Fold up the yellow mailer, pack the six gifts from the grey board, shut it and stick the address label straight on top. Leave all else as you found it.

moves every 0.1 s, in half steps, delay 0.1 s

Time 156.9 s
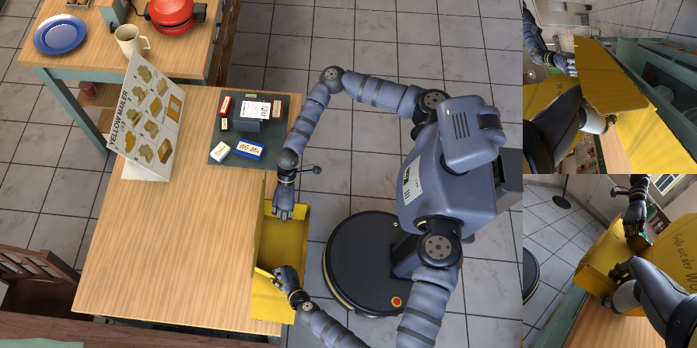C565 R519852378499600498490498401031t516526624i520571626m504572625r488569622l473567609e558781468 L505855318428567519474499403000t515460623i517448623m507455563r490457556l478458551e580779240

R500502502500508500500t500508498i500495499m500497499r500499500 L500508502e502506500
R500498504496508500500t500499500i500501500m500501500r500501500l500501500 L502508506t510474487e500510502
R502490508484504501500l500502500 L502508510e498508502
R502484510470502503500l500501500 L500508510e498508502
R501480512462500506500 L500508508e496504502
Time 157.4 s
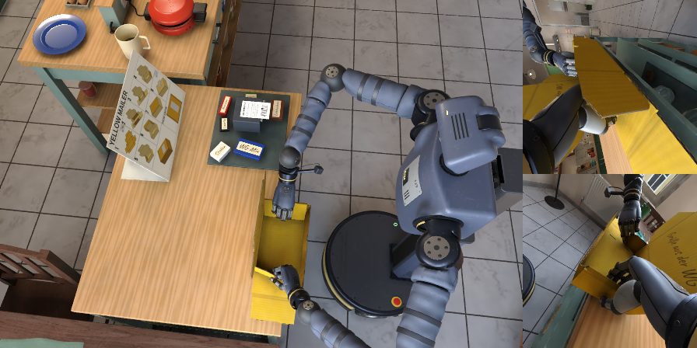C565 R519851378498600492485492401036t515523625i521574626m504574626r487572622l473568609e560781471 L505855318428567519474500403000t515460623i517448623m507455563r490457556l478458551e580780240

R499480512460500506500t499501500m500496500l500503500 Le496502502
R496482510462500506500t500505499i500496499m500498499r500498499l500501500
R496486510462500506500t500510498i500493499m500497499
R497488512462500506500t501516496i500491498m500497499r500498499
R497488514460500506500t502520494i500489498m500496499r500498500
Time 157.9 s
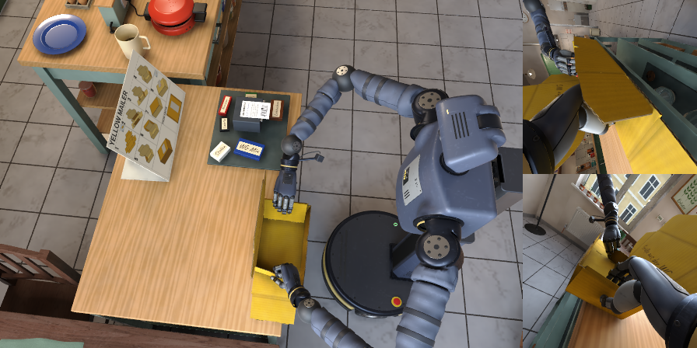C565 R519846380493591459486459410029t515527624i521570625m504571625r487570621l473570609e573797481 L505855319428567519474499403000t516460623i517448623m507455563r490457556l478458551e580780240

R495486512460500506500t502523491i500486496m500494498r500497500
R495486512462500506500t502521492i500486496m500494498r500496499
R497484512464500506500i499486496m500494498r501494499
R497486514466500506500t502519493i499484495m500492498l500496500
R496498510i499484495m500492498r500495499
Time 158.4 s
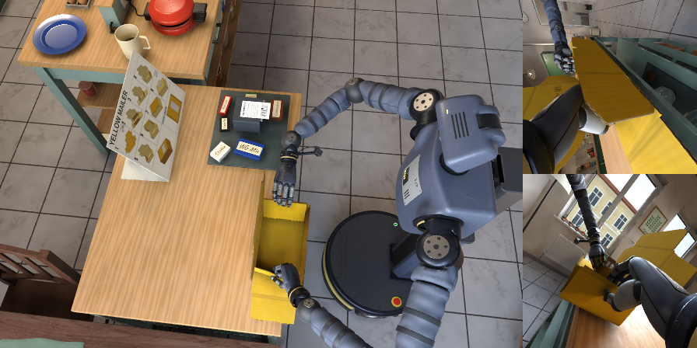C565 R519841382488572431489430429012t516539621i521565624m504567624r488567621l473569609e586814480 L505855319428567519474499403000t516460623i517448623m507455563r490457556l478458551e580780240

R498512504498500500500t501514495i500485495m500495499r500498500l500496500
R498520496504500498500t501507498i500495499m500500501l500497500
R498524496506500498500t501503499i500496499
R500526496t500497501i500498499m500502501
Rt499492503i499500500m500503501r500501500
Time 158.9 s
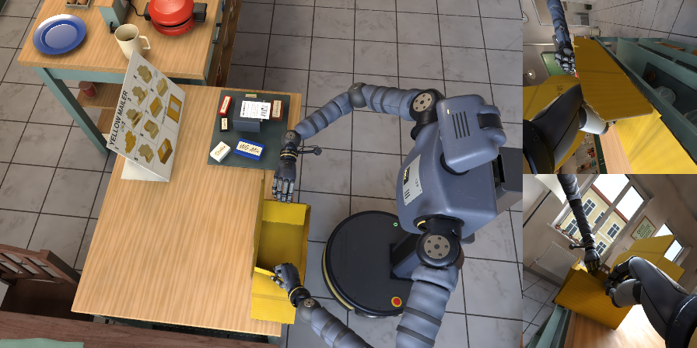C565 R518841384487566426490425435000t517550618i521560623m504562623r488563621l472564610e588818478 L505855320428567519474499403000t516460623i517448623m507455563r490457556l478458551e580781241

Rt499487505i500502501m500503502r499501501
hold
L498508496
Rt500499500r500499500
hold
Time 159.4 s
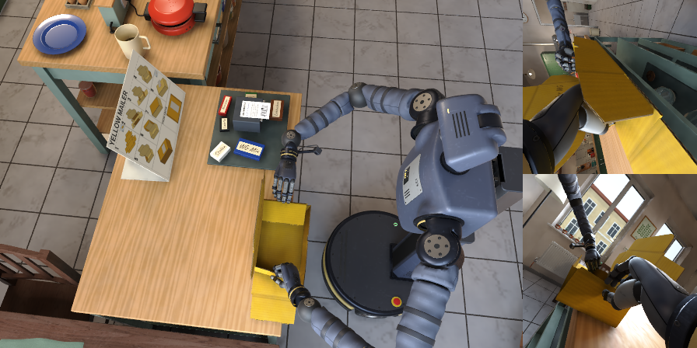C565 R518841385487566426490425435013t516537623i521564624m504566625r487564622l472563610e588818478 L505855320428567519474499403000t516460623i517448623m507455563r490457556l478458551e580781241

hold
Rr500499500
hold
hold
hold
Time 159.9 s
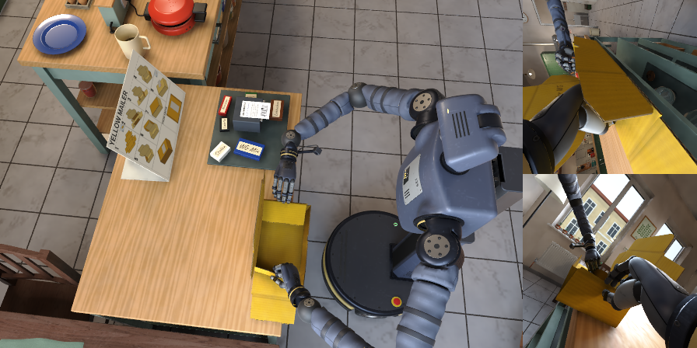C565 R518841385487566426490425435013t516537623i521563624m504566625r487563622l472563610e588818478 L505855320428567519474499403000t516460623i517448623m507455563r490457556l478458551e580781241

hold
R498518492 L498508500
hold
hold
hold
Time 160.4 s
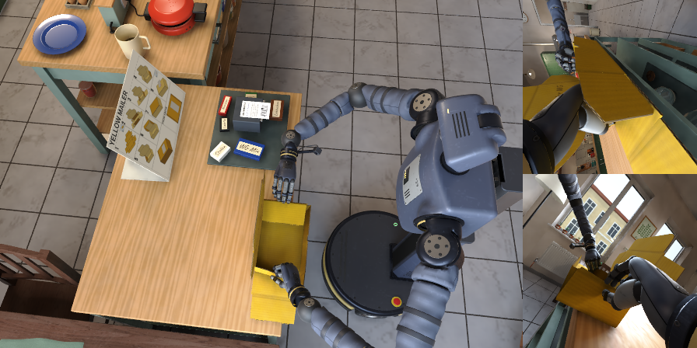C565 R518841385487566426491425435013t516537623i521564624m504566625r487563622l472563610e588818478 L505855320428567518474499403000t516460623i517448623m507455563r490457556l478458551e580781241

Lt510474487i505524486
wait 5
L494500498499500486500
L492492498497500474500
Rr500499500 L492492498497500480500
R500516496 Lt509481491i504518491m500499499
Lt507489496i502510496r500499499
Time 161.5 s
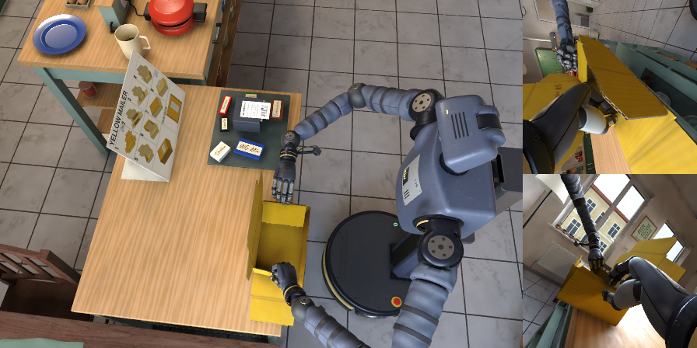C565 R518842384487566426490425435015t516537623i521566625m504568626r487562622l472563610e588818478 L504854319437575517474501403000t517460623i517448623m507455563r490457556l478458551e576777242

Rm500497499r500499500 L500502498500500498500t505490497i501509497
L498502498
Lt503489496i502511496
hold
Lt503488496
hold
Lt502488496
Lt502487495i502513494
Lt502488496i502511495
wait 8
Lt501488496i502512495
R500514496
R498504494498500498500
